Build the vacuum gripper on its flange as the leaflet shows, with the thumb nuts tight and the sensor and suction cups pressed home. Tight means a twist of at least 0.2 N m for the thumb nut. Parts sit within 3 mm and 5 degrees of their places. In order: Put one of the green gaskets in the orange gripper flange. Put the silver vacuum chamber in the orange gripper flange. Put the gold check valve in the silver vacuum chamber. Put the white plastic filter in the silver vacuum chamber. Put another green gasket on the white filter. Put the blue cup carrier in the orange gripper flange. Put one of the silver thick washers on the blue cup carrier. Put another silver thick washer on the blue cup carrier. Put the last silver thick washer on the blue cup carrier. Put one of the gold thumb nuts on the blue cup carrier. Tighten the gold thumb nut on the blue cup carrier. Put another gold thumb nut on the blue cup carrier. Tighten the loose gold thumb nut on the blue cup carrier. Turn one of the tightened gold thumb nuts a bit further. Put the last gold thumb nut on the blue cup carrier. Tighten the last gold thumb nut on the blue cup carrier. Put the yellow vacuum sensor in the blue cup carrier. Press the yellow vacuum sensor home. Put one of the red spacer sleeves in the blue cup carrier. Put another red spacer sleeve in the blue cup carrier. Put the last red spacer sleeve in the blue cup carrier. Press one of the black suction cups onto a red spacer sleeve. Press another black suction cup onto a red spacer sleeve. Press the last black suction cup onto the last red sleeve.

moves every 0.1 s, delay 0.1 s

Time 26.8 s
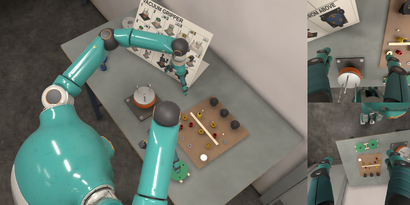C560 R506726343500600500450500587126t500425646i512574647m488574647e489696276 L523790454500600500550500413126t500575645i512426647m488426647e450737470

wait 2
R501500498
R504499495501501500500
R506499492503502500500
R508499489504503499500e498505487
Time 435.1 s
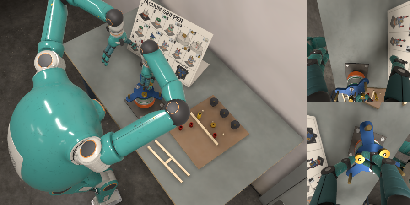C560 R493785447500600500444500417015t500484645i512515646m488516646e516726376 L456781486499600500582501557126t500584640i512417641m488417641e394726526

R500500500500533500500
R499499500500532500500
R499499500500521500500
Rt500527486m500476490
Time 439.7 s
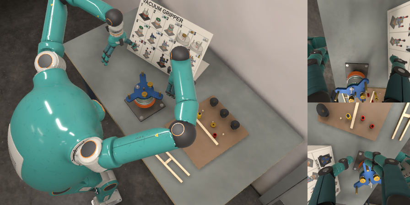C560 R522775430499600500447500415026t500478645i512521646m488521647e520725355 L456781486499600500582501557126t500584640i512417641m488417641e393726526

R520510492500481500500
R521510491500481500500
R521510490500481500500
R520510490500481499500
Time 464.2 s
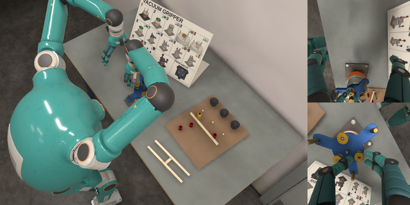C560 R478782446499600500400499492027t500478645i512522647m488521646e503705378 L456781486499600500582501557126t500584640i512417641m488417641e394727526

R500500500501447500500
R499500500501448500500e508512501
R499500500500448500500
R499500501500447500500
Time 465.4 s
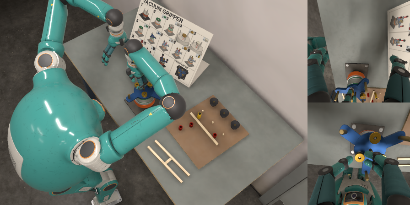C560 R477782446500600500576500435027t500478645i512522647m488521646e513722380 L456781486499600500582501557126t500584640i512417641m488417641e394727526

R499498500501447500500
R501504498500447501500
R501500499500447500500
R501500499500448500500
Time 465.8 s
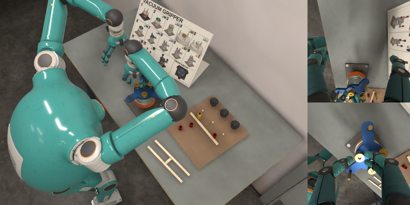C560 R477783445500600500600500499027t500478645i512522647m488521646e515727381 L456781486499600500582501557126t500584640i512417641m488417641e394726526

R500500500500448500500
R500500500500448500500e502509502
R500500500500448500500
R500500500500447500500
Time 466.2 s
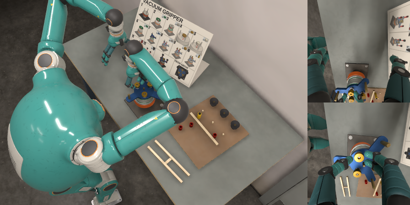C560 R478782445500600500565500576027t500478645i512522647m488521646e516733382 L456781486499600500582501557126t500584640i512417641m488417641e393726526

R501501500500449500500
R501500499500456500500
R500500500500466500500e501503500
R500502500500481500500
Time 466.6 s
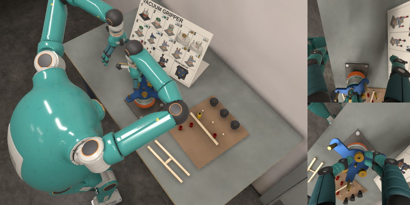C560 R478782445500600500498500600027t500478645i512522647m488521646e517737383 L456781486499600500582501557126t500584640i512417641m488417641e393726526

R500504500500494500500
R500505500
R500504500
hold
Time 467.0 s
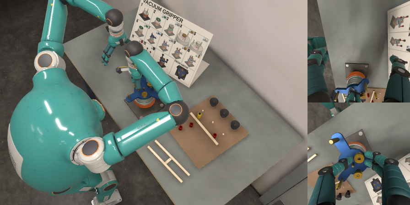C560 R478784445500600500480500598027t500478645i512522647m488521646e517738383 L456781486499600500582501557126t500584640i512417641m488417641e394726526

hold
hold
Rt500504500i500495500m500495500
hold
Rt500504500i500495500
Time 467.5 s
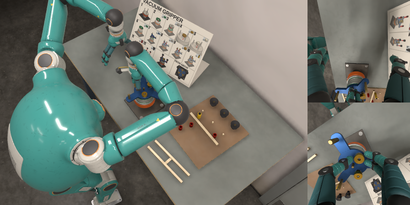C560 R478784445500600500481500598023t500479645i512520647m488519647e518738383 L456781486499600500582501557126t500584640i512417641m488417641e393726526

Rt500499500i500495500m500495500
Ri500494500m500499500
Rt500503499i500498499m500498499
Rt500508498i500495498m500495498
Rt500509498m500494498
Ri500494498
Rm500494498
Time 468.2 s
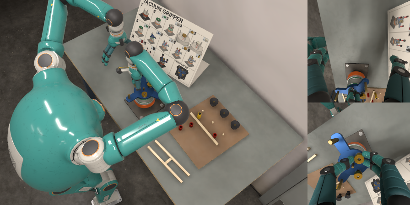C560 R478784445500600500481500598018t500481645i512516647m488516646e518738383 L456781486499600500582501557126t500584640i512417641m488417641e394726526

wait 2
R500500500500507500500
R500500500500520500500
R500500500500533500500
R500500500500544500500
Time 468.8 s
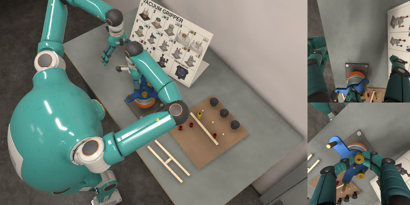C560 R478784445500600500501500600018t500481645i512516647m488517646e517738383 L456781486499600500582501557126t500584640i512417641m488417641e394726526

R500500501500551500500
R500500501500553500500e497488498
R499500501500554500500
R499500500500554500500t500509497i500493498m500493498
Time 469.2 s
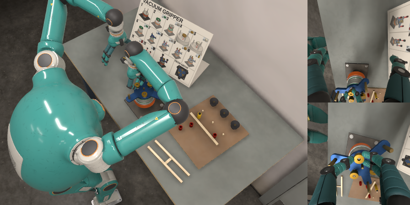C560 R478784445500600500568500573018t500481646i512515647m488516646e517734382 L456781486499600500582501557126t500584640i512417641m488417641e393726526

R499501500500554500500t500508497i500495498m500494498
R500500501500554500500t500508497i500494498m500493498e497488499
R500500501500554500500t500509496i500493497
R500500501500554500500t500510496i500492497m500491497
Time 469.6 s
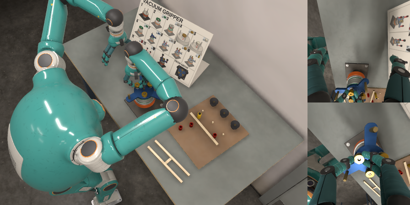C560 R478785445500600500600500502017t500482645i512515647m488516646e516729381 L456782486499600499582501557126t500584640i512417641m488417641e394726526

R500500501500554500500
R500500501500554500500e495486498
R500500501500553500500
R500500501500554500500
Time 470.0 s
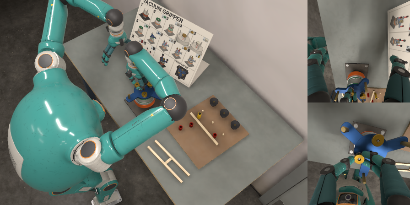C560 R477784446500600500571500429017t500482645i512515646m488516646e514725380 L456781486499600500582501557126t500584640i512417641m488417641e394727526

R500500501500554500500
R500500501500553500500e494486498
R500500501500553500500
R501500500500554500500
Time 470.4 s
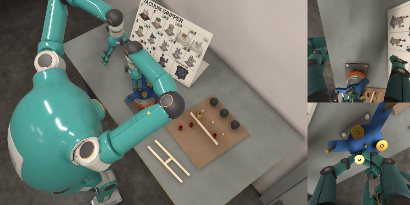C560 R478784446500600500499500400017t500482645i512516646m488516646e512719380 L456781486499600500582501557126t500584640i512417641m488417641e393726526

R501500500500554500500e493486498
R500500500500553500500
R500500500500553500500
R500500500500554500500
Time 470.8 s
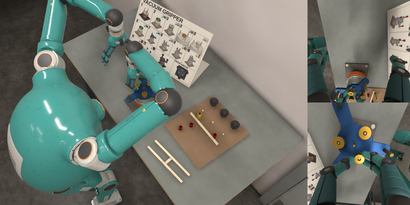C560 R478785446500600500428500431017t500482645i512516646m488516646e509713379 L456781486499600500582501557126t500584640i512417641m488417641e393726526

R500500500500549500500e490485499
R500500500500540500500
R500500501500528500500
R500500501500513500500
